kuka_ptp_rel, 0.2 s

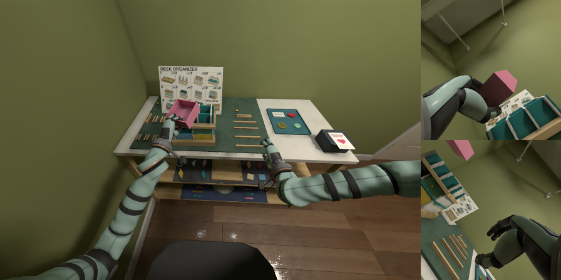R joints 70 66 -106 127 117 95 -93, 489 -203 962, 75 0 -67, 66 17 74, 40, tips 13 13 105, 18 66 105, 3 66 105. L joints 13 14 -16 120 -16 -32 56, 538 137 1054, 86 -26 -44, -47 -8 -88, 7, tips 13 -28 103, 19 -48 105, 3 -48 103. Torso joints 286. Base. Camera 118 2 1414, 68 3 -73, 4 -100 0

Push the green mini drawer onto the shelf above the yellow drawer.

R: PTP_REL {A1 -0.03, A2 -0.07, A3 -0.01, A4 -0.10, A5 0.01, A6 -0.03, A7 0.05}
L: PTP_REL {A1 -0.84, A2 -0.73, A3 -2.10, A4 1.43, A5 -1.63, A6 -15.32, A7 3.04}
L: GRIP(0.1)
